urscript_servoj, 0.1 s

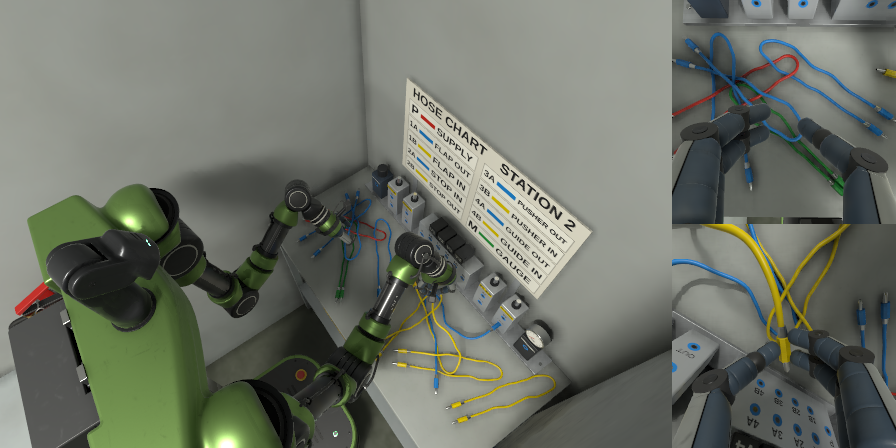R joints -23 27 92 -38 -100 -123, 612 -72 116, 0 0 -100, -68 74 0, 7, tips 0 -12 145, 12 12 146, -12 12 146. L joints 12 2 127 47 -108 86, 514 224 142, 47 0 -88, -8 -100 -4, 25, tips 0 21 145, 12 -21 147, -12 -21 147. Torso joints 607. Base. Camera 212 -380 1277, 22 48 -85, 83 -54 -10
servoj([-0.3930, 0.4665, 1.5994, -0.6593, -1.7389, -2.1459]) # right
rq_move(241) # right
set_thumb([0.000, -0.012, 0.145]) # right
set_index([0.012, 0.012, 0.146]) # right
set_middle([-0.012, 0.012, 0.146]) # right
servoj([0.2157, 0.0346, 2.2219, 0.8169, -1.8901, 1.5058]) # left
rq_move(204) # left
set_thumb([0.000, 0.021, 0.145]) # left
set_index([0.012, -0.021, 0.147]) # left
set_middle([-0.012, -0.021, 0.147]) # left
set_torso([0.607])
set_base([0.000, 0.000, 0.0000])

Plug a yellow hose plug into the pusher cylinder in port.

servoj([-0.3367, 0.4893, 1.5688, -0.6917, -1.7887, -2.0716]) # right
rq_move(255) # right
set_thumb([0.000, -0.002, 0.141]) # right
set_index([0.012, 0.002, 0.142]) # right
set_middle([-0.012, 0.002, 0.142]) # right
rq_move(205) # left
set_thumb([0.000, 0.022, 0.145]) # left
set_base([0.000, 0.000, -0.0003])
